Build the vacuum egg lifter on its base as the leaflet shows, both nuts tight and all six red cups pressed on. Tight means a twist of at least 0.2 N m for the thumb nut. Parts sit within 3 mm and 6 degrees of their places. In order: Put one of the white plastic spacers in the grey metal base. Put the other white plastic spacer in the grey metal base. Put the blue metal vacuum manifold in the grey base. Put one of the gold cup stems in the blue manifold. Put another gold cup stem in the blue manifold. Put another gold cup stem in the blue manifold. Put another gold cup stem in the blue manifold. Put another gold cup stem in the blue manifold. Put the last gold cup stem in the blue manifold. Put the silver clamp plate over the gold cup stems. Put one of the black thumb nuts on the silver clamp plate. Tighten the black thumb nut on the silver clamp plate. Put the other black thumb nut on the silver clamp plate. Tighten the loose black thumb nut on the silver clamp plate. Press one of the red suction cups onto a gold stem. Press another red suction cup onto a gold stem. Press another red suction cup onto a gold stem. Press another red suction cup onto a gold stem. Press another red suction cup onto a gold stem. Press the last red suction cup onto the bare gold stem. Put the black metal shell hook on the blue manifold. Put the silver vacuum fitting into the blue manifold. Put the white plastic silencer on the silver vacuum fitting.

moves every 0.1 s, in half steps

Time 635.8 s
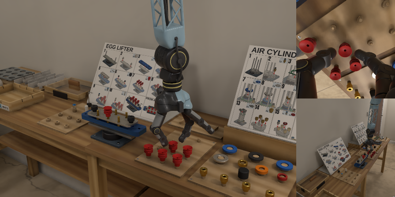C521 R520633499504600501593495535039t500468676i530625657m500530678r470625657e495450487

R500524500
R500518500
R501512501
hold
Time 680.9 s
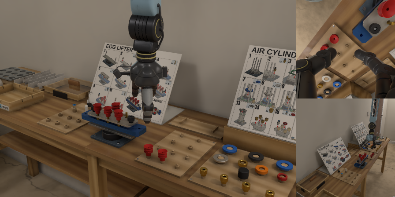C521 R499610501500600505495495600039t500468676i530624657m500530678r470623659e489426486

R552508433500532500500
R549512438500532500500
R539528450500524500500
R524546467500512500500
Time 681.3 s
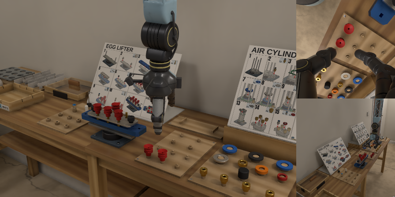C521 R508615489500600505516495599039t500468676i530624657m500530678r470623659e497430474

R512558481
R509560489500500497500
R506556492
R506550495
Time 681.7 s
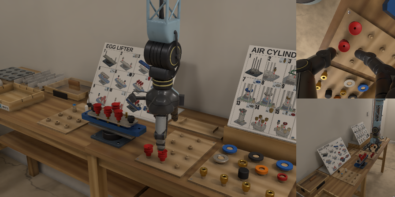C521 R510627486501600505516495599039t500468676i530624657m500530678r470623659e501442474

R504542496
R501536499
R500530500
R499526501
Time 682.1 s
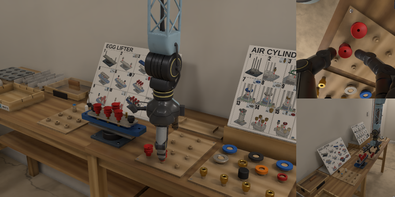C521 R510635486501600505516495599039t500468676i530624657m500530678r470623659e502450475

R500518500
R501510499
R501506499
hold
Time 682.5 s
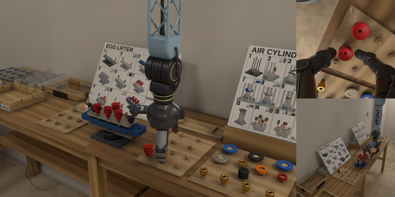C521 R511637486501600505516495599039t500468676i530624657m500530678r470623659e502453476

hold
hold
R497494500t500501500m500498500r500502498
R496492501t500503499i500499501m500496499r500501499
R497494503t500502500i500500499m500499500r500502498
